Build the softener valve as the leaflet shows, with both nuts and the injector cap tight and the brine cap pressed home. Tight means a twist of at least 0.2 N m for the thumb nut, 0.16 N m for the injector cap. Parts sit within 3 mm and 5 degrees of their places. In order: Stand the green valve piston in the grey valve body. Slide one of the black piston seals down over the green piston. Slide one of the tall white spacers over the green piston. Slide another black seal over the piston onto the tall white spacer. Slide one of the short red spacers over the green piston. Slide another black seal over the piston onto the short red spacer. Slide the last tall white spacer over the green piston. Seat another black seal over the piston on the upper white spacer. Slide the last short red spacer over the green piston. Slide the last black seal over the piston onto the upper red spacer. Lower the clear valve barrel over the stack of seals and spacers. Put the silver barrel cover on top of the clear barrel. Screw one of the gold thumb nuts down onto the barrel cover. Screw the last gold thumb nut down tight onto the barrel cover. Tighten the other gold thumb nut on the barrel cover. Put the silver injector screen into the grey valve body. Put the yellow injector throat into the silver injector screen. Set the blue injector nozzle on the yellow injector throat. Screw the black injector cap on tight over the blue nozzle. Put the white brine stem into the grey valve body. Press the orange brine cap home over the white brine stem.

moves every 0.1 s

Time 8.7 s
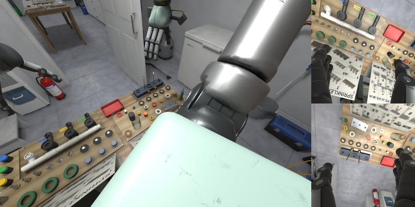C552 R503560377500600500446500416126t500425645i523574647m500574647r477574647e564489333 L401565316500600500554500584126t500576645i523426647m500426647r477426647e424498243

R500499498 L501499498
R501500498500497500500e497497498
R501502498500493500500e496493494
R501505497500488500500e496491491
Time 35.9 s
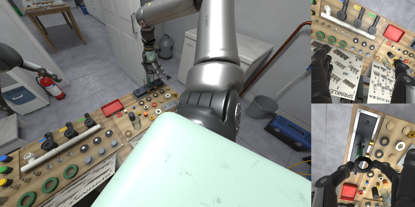C552 R488616412501600500585499447036t500473645i523591639m500526646r477591639e539515364 L401565316500600500554500584126t500576645i523426647m500426647r477426647e425498243

R495524499t500505499m500492499
R499517500i500502499m500491498r500502499
R500507499t500506499i500501499m500490498r500501499
Ri500499500r500499500
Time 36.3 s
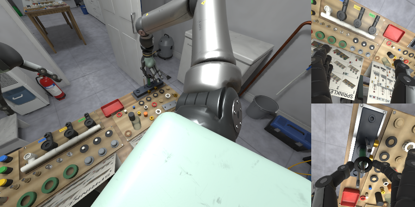C552 R486625412500600499584499446035t500473645i523592638m500526647r477592638e536518365 L401565316500600500554500584126t500576645i523426647m500426647r477426647e424498243

hold
Rt500506498i500496503r500496503
R501499499i500494504r500494504
R501501500
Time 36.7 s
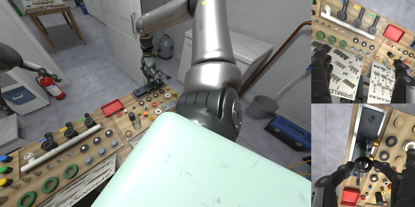C552 R486625412500600499584500446035t500473645i523589640m500526647r477589640e537518365 L401565316500600500554500584126t500576645i523426647m500426647r477426647e424498243

R500504500i500499500r500499500
R500506499i500500499r500500499
R500507499501500500500i500499500r500499500
R500508498i500496502r500496502
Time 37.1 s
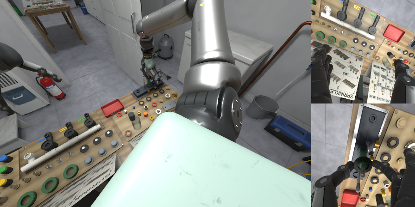C552 R486628412500600500584500446035t500473645i523585641m500526647r477585641e536520366 L401565316500600500554500584126t500576645i523426647m500426647r477426647e424498243

R501508498i500495503r500495503
R501509499
R501509499
R500506499
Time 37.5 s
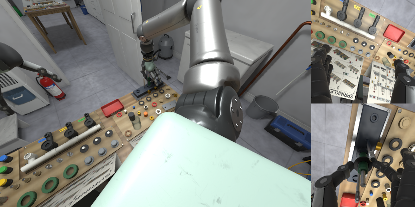C552 R486632412500600500584500446035t500473645i523581644m500526647r477581644e535522367 L401565316500600500554500584126t500576645i523426647m500426647r477426647e424498243

R500503498
hold
R501499498
hold
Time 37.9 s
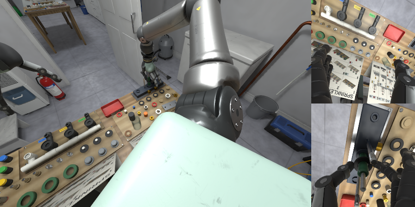C552 R486633412500600500584500446035t500473645i523580644m500526647r477580644e535522367 L401565316500600500554500584126t500576645i523426647m500426647r477426647e424498243

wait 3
R500499499
hold
R500498499
R500498499
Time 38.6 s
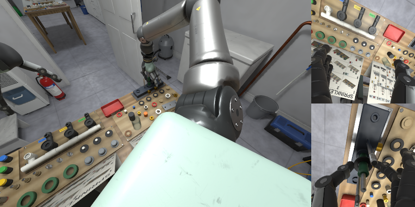C552 R486633412500600500584500446035t500473645i523580644m500526647r477580644e535522367 L401565316500600500554500584126t500576645i523426647m500426647r477426647e424498243

hold
hold
R500501498
R500504498
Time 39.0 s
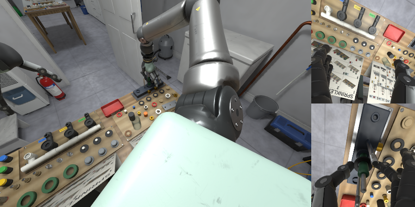C552 R486634412500600500584500446035t500473645i523580644m500526647r477580644e535522367 L401565316500600500554500584126t500576645i523426647m500426647r477426647e424498243

R501507498
R501508498
R501509498
R501509499
